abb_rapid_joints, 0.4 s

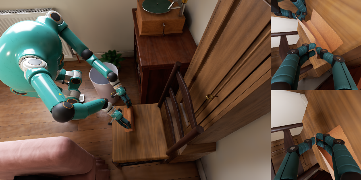R joints 107 84 -112 109 13 -67 -48, 597 -464 530, 64 -49 -59, -46 36 -81, 0, tips 0 -6 143, 12 8 146, -12 9 146. L joints 86 -9 -30 52 24 -40 -9, 605 -303 525, 42 -69 -59, -32 50 -81, 0, tips 0 7 145, 12 -8 146, -12 -7 146. Torso joints 194. Camera 601 -813 1502, 6 55 -84, 100 -10 0
T_ROB_R: MoveAbsJ [107.2,84.5,-112.3,109.5,13.0,-67.1,-48.0], vmax, fine, tool0;
T_ROB_R: g_MoveTo 0.0;
T_ROB_R: Set_thumb [0.0,-6.2,143.4];
T_ROB_R: Set_index [11.5,8.3,146.1];
T_ROB_R: Set_middle [-11.5,9.4,146.2];
T_ROB_L: MoveAbsJ [85.7,-8.7,-30.0,51.6,23.5,-40.4,-9.0], vmax, fine, tool0;
T_ROB_L: g_MoveTo 0.0;
T_ROB_L: Set_thumb [0.0,7.5,144.9];
T_ROB_L: Set_index [11.5,-7.7,146.2];
T_ROB_L: Set_middle [-11.5,-7.4,146.4];
Set_torso [193.6];

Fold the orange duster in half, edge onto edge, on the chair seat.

T_ROB_R: MoveAbsJ [112.5,83.1,-112.2,104.4,20.6,-64.0,-54.9], vmax, fine, tool0;
T_ROB_R: Set_thumb [0.0,5.4,137.5];
T_ROB_R: Set_index [11.5,-2.5,141.8];
T_ROB_R: Set_middle [-11.5,-0.9,141.6];
T_ROB_L: MoveAbsJ [94.4,-8.6,-26.7,41.8,31.1,-40.2,-13.7], vmax, fine, tool0;
T_ROB_L: Set_thumb [0.0,-7.4,136.9];
T_ROB_L: Set_index [11.5,4.4,141.1];
T_ROB_L: Set_middle [-11.5,4.3,140.5];
Set_torso [194.7];
